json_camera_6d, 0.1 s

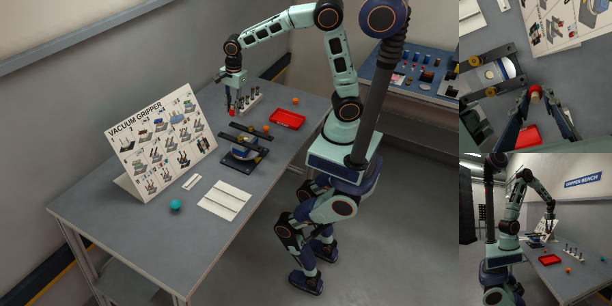R 14 -187 1504, -1 75 66, -79 -40 45, 30. Base. Camera 1857, 0 -76 -65
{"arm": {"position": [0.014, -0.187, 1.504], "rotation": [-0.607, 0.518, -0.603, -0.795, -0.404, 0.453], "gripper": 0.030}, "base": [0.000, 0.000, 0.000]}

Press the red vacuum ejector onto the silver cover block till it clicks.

{"arm": {"position": [0.034, -0.168, 1.459], "rotation": [-0.586, 0.526, -0.616, -0.810, -0.381, 0.445], "gripper": 0.000}, "base": [0.000, 0.000, 0.000]}
